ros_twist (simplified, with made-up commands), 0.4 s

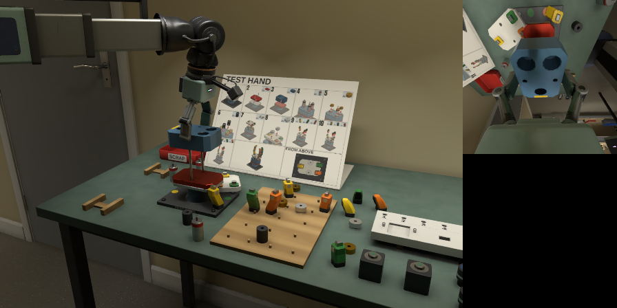R 570 -343 185, 0 17 -99, -100 -3 -1, 78. Base. Camera -176 -850 456, 82 45 -35, 47 -88 -2

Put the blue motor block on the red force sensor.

twist: {linear: {x: 0.003, y: -0.003, z: -0.136}, angular: {x: 0.00, y: 0.00, z: 0.00}}
gripper: {position: 0.068}
cmd_vel: {linear: {x: 0.000, y: 0.000}, angular: {z: 0.000}}
